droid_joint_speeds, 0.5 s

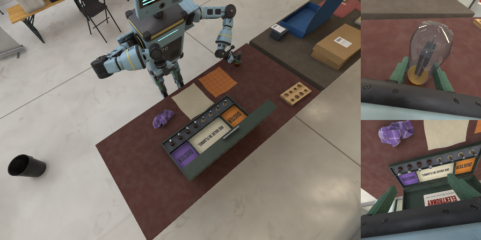R joints 137 51 -99 120 -82 87 -112, 431 -218 1204, 34 0 -94, 0 100 0, 110. L joints 86 70 -124 115 8 -90 -42, 376 536 863, 43 75 -50, 87 -50 0, 50. Torso joints 494. Base. Camera 1061 -513 2036, -41 21 -89, 60 80 -9

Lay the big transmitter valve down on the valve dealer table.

[0.00, 0.00, 0.00, 0.00, 0.00, 0.00, 0.00, 0.00, 0.07, 0.09, 0.04, 0.11, 0.02, -0.04, -0.10, 0.59, 0.000, 0.000, 0.000, 0.000]
